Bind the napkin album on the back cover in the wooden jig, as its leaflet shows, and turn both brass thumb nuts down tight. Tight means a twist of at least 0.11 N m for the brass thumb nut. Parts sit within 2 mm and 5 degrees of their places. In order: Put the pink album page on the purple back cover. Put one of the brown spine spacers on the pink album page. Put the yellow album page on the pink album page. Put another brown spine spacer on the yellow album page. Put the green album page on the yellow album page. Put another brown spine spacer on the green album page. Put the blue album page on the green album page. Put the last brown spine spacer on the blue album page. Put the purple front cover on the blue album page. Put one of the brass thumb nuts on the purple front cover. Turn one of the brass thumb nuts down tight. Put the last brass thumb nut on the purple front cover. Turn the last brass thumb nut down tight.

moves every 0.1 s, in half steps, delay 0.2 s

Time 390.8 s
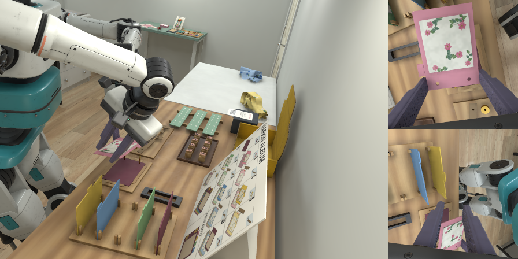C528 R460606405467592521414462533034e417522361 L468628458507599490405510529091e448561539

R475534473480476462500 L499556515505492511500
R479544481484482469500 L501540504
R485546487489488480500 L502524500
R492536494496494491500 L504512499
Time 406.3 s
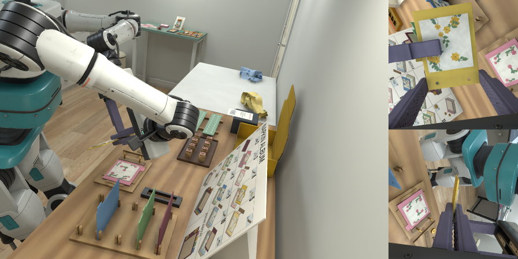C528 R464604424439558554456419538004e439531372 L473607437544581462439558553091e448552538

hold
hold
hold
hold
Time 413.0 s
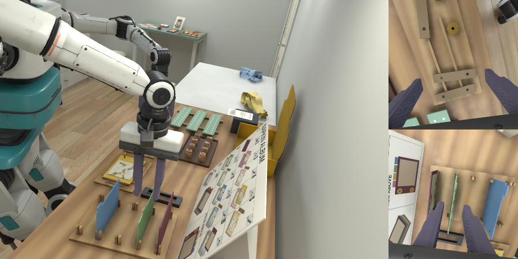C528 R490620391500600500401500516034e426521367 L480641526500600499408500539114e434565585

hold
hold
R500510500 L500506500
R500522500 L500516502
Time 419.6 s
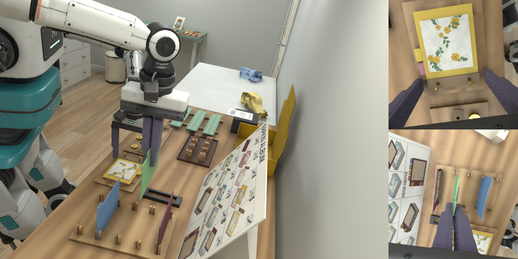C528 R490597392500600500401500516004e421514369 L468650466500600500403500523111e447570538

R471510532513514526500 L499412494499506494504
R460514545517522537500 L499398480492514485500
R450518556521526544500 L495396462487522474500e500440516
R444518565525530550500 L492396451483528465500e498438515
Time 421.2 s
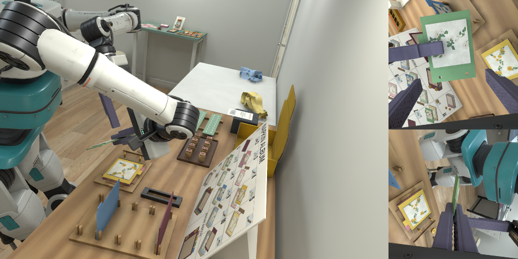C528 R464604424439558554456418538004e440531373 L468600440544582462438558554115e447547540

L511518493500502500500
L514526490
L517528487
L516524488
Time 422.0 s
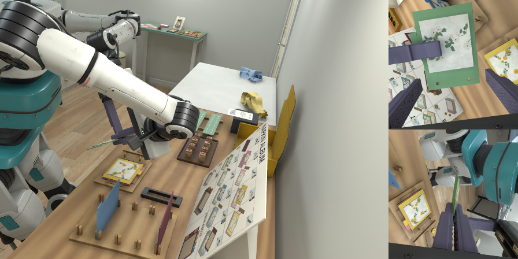C528 R464604424439558554456419538004e440531373 L473608436543582462439558554115e447552537

L500500500500500500469
L500500500
L498498500
hold
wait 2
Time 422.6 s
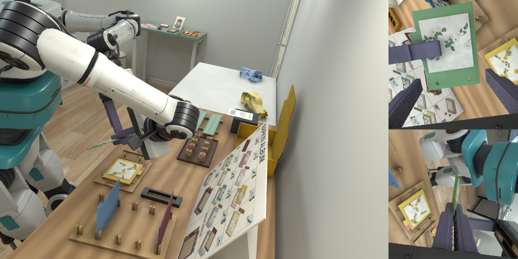C528 R464604424439558554456418538004e440531373 L473607437543582462439558554101e447551537

hold
hold
R498500500500500500530 L500500500500500500504
hold
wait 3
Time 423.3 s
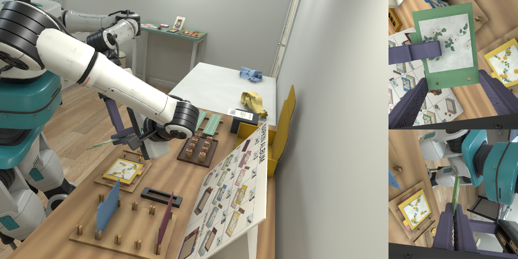C528 R464604424439558554456418538022e439531373 L473607437543582462439558554091e447551537

L500500500
R501498498 L497504505
R505496495 L489512513500500502500
R512488489 L483522525502494508500e500500510
R520480483 L485532539506486517500
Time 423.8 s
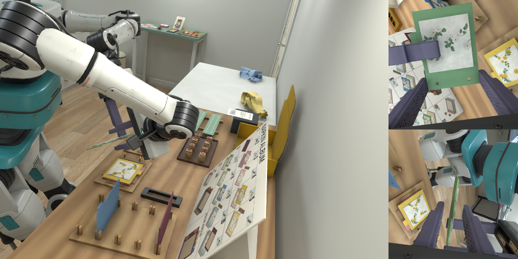C528 R464604424439558554456418538034e440531373 L472608437543582462439558554092e448552539

R527478475498498499500 L492540549511480526500
R529478466497496495500 L498544558514474534500
R522484466495492487500 L497544565516470539500
R511496468491490482500 L496544567516468541500
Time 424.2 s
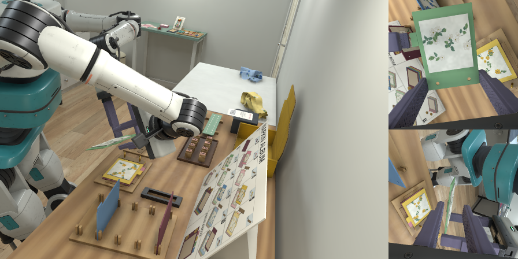C528 R469600419439559553455419538034e441531375 L470616447534590472425544549092e448554541

R502506473488486478500 L495546563515470537500
R493516473487484474500 L496550557514474533500
R491520471486482470500 L497556544511478526500
R489520472484480467500 L497564530507484519500
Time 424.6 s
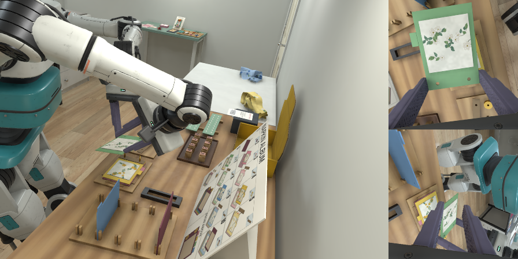C528 R470599412445571543440430539034e436526373 L469626461510599488406514532092e448560543

R489522472483478463500 L498560517505492511500
R488522468482478461500 L502546508e499516496
R490520467482478461500 L502530501
R492520469483480465500 L500516498
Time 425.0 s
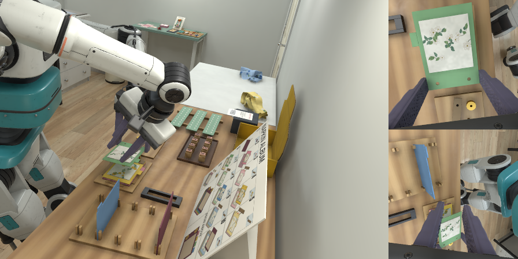C528 R468604406461588526418454535034e425520366 L468639467498600494403499523092e448566542

R493520473484482469500 L500510500
R494520477485482471500 L500506500
R495522479487484474500 L500506500
R498528484489488480500 L500506498
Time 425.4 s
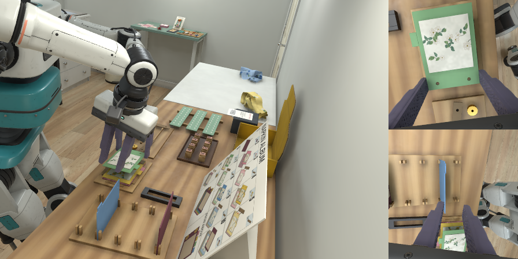C528 R466609399484598509405482525034e412519360 L469643467498600494403500523092e447568542

R499532488492490483500e484500494
R500536492495492489500 L500504500
R499532496497496495500 L500506500
R498524499 L500508500
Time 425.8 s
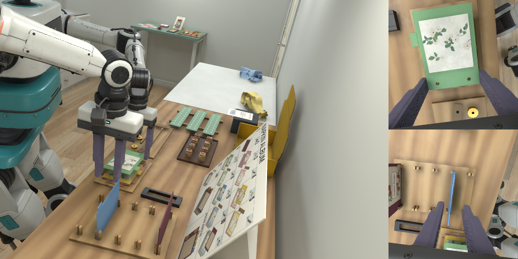C528 R466615396499600501401498517034e408520358 L469644466498600494403500523092e447568542

R500514498 L500506500
hold
R500500500
hold
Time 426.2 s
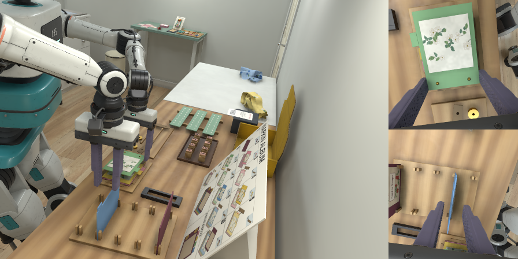C528 R465620396500600500401500516034e409521358 L469645466498600494403500523092e447569542

hold
L500500500501500506500
L500502500503500512500
L500508500502500510500
L500514502
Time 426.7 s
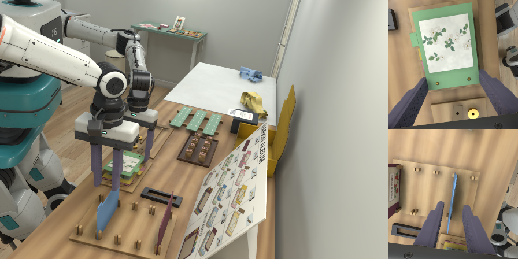C528 R465620396500600500401500516034e409521358 L468645466494600495403495523092e447569540

L500514500502500493500
L500512500507500488500
L500508500508500490500
L500508500504500493520
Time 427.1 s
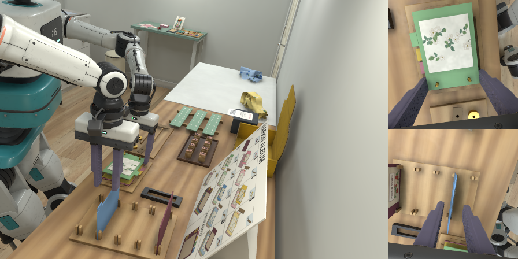C528 R465620396500600500401500516034e409521358 L468648466497600498403498523092e447570538

hold
L502506500
hold
L498508500
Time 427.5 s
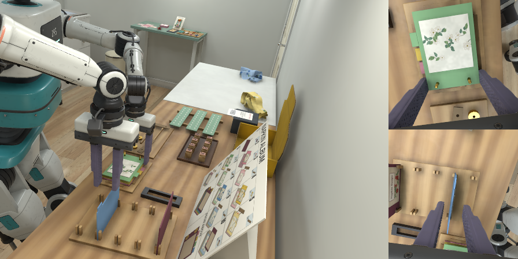C528 R465620396500600500401500516034e409521358 L469648466500600500403500523095e447570537

hold
hold
hold
L500484500
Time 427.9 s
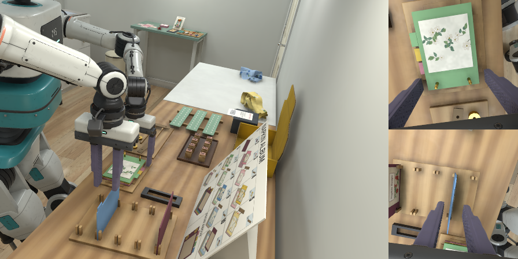C528 R465620396500600500401500516034e409521358 L468649466500600500403500523112e447570538

L501466504
L505450521
L509444543500500502505
L517464576e498476568
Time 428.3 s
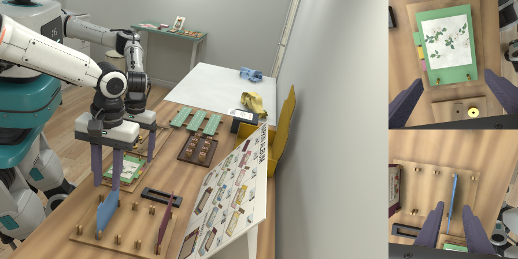C528 R465620396500600500401500516034e409521358 L469643468501600500403501523112e448567540

L524490603e490484593
L527502617
L527506617
L526506615
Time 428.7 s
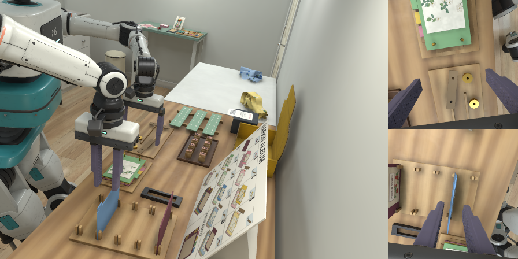C528 R465620396500600500401500516034e409521358 L474638489500600500403500523117e446563559

L526504613502502500500
L525504615e463492577
L525504615500500500503e463492569
L523504608e465496558
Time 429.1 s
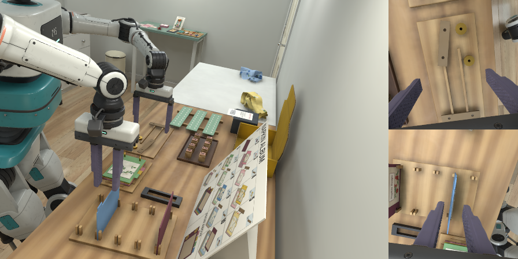C528 R465620396500600500401500516034e409520358 L480639515500600500403500524117e439563578

L521508594
L515516560
L507524527502500500494
L502516508
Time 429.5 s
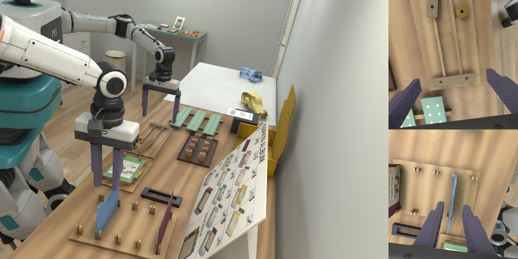C528 R465620396500600500401500516034e409521358 L484641535500600499403500524120e432563588

hold
L500500500500500500504
hold
hold
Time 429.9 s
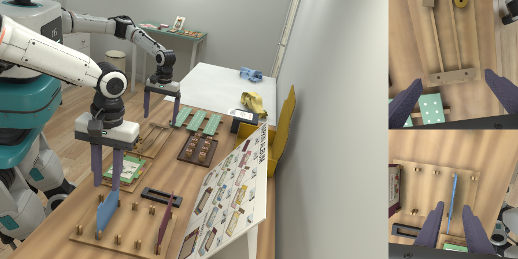C528 R465620396500600500401500516034e409521358 L484643536500600500403500524114e432564588

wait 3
R500510500 L501508498
R500520500 L501516498
R502536501 L500524500
R502548501 L500528500500498500500
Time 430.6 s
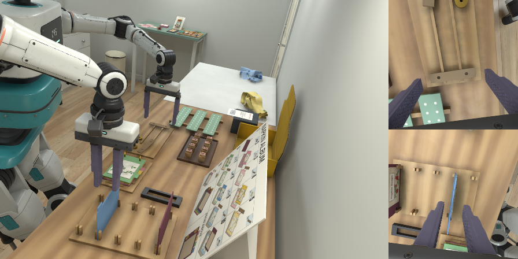C528 R465622396500600500401500516034e410522358 L485645536500600500403500524114e432565588

R502552501 L500524500
R500550500 L500516500
R500540500 L500510500
R500528498501500498466 L500506500500500500471
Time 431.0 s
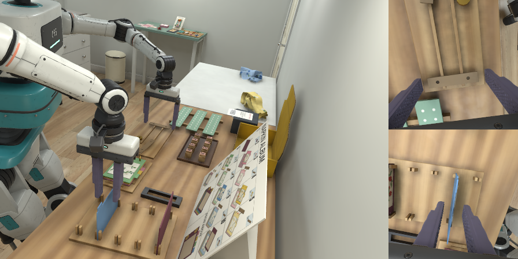C528 R466632396499600500401499516034e416525359 L485650536500600500403500523114e432568587

hold
L500498500
hold
hold
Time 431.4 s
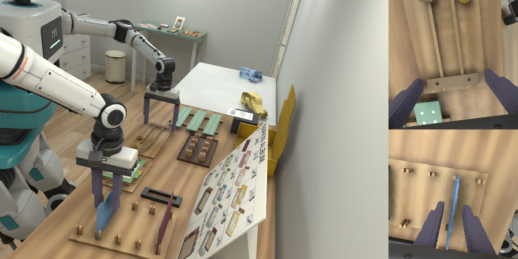C528 R466637396500600501401500516034e417526358 L485651536500600500403500523093e432568587

hold
hold
L500500500500500500504
hold
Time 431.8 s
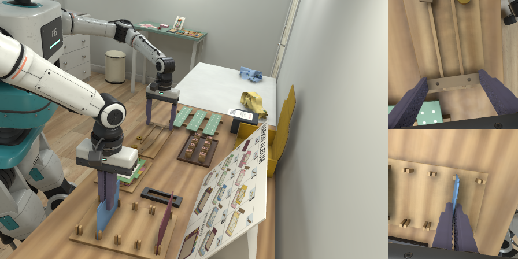C528 R466637396500600501401500516004e417526358 L485651536500600500403500523091e432568587

hold
R500492500 L500484500
R500484500 L497466497
R500470498 L493444481
R500456498 L487432458e513466486
R500440500 L481454422499500502500e525476467
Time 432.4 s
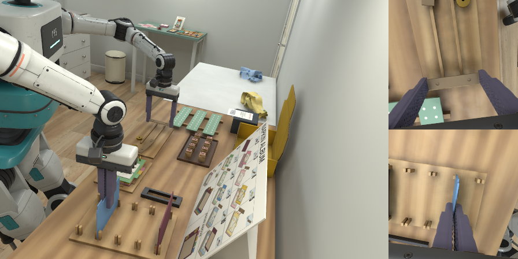C528 R466633396500600501401500516004e415525358 L484643534501600500403501523092e432565588

R498428500 L475486393e536494446
R498424500 L475498381496500501500e539500435
R500424498 L472496379
R501424498 L471496384496500501500
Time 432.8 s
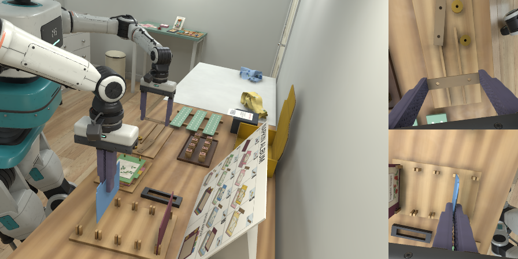C528 R465618396501600501401501516004e407521357 L479637513500600498403500523092e439562577

R502428500 L472500385496500501500
R502438500 L474502385496500501500
R500450500e492478508 L476502386496502499500
R500466500 L478504396496502499500
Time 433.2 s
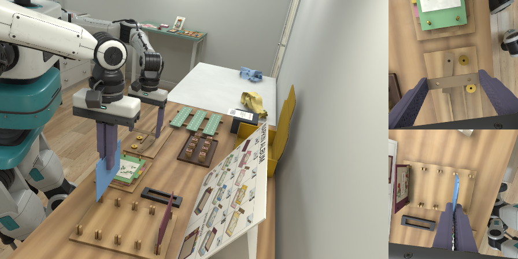C528 R466602395500600501401500516004e402518358 L473637487499600497403499523092e446564558

R499480502 L480510412496500501500
L490518443
L498524474
L498524492498500499500
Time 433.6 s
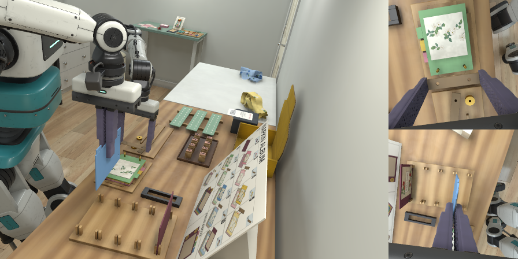C528 R465597396500600501401500516004e401515359 L469639468498600495403499524092e448566543

R500500500 L500516498
L500508500
L500506500
L500504500
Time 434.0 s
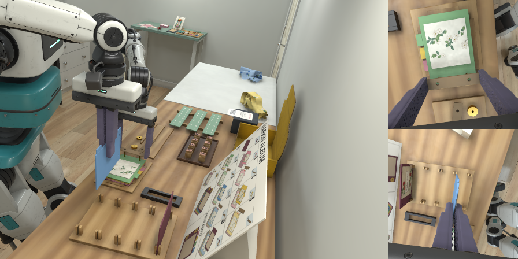C528 R465597396500600501401500516004e401515359 L468643467499600494403500524092e447568542

L500504500
L500504498
L500504498
L500506500
